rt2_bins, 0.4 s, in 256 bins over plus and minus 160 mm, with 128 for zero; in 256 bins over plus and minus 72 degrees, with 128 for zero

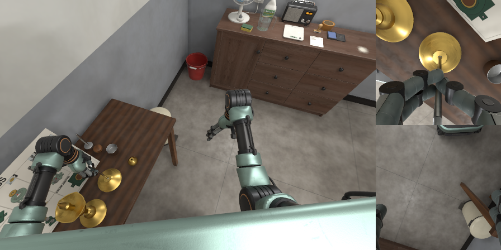R 483 -207 1017, 0 0 -100, 0 100 0, 126, tips 0 -75 146, 12 74 147, -12 74 147. L 402 378 953, -1 -6 -100, 97 23 -2, 0, tips 0 5 145, 12 -2 144, -12 -8 147. Base. Camera 123 -5 1693, 53 -5 -84, -10 -100 0

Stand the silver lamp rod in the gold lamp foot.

0 128 128 128 128 128 128 0 128 128 128 128 128 128 128 128 128 128 126 130 131 127 129 254 128 130 128 128 127 128 128 127 128 128 128 128
